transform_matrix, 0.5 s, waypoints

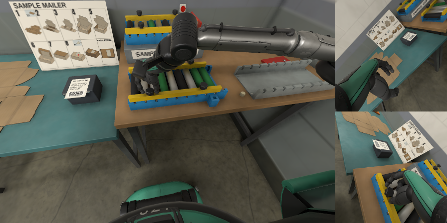R 460 -12 943, 0 0 -100, 77 64 0, 11, tips -2 28 125, 32 63 126, 7 45 70, -10 42 62, -22 41 56. L 274 559 1063, 1 0 -100, -98 19 -1, 46, tips 15 -16 124, 24 -78 126, 7 -77 125, -10 -40 66, -22 -39 59. Base. Head -10 45. Camera 152 -14 1243, 57 -12 -81, -17 -98 3
right matrix: -0.644 0.765 0.002 0.460 0.765 0.644 -0.002 -0.012 -0.002 0.000 -1.000 0.943; gripper: 0.011; thumb: -0.002 0.028 0.125; index: 0.032 0.063 0.126; middle: 0.007 0.045 0.070; ring: -0.010 0.042 0.062; little: -0.022 0.041 0.056
left matrix: -0.194 -0.981 0.009 0.274 -0.981 0.194 -0.003 0.559 0.001 -0.009 -1.000 1.063; gripper: 0.046; thumb: 0.015 -0.016 0.124; index: 0.024 -0.078 0.126; middle: 0.007 -0.077 0.125; ring: -0.010 -0.040 0.066; little: -0.022 -0.039 0.059
base: 0.000 0.000 0.000
head: -0.174 0.784

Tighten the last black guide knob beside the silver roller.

right matrix: -0.643 0.766 0.004 0.460 0.766 0.643 0.003 -0.012 -0.001 0.005 -1.000 0.944; gripper: 0.000; thumb: 0.008 0.038 0.124; index: 0.026 0.051 0.123; little: -0.021 0.041 0.056
left thumb: 0.015 -0.017 0.124; index: 0.024 -0.077 0.126; middle: 0.006 -0.077 0.125; little: -0.021 -0.039 0.059
head: -0.177 0.784
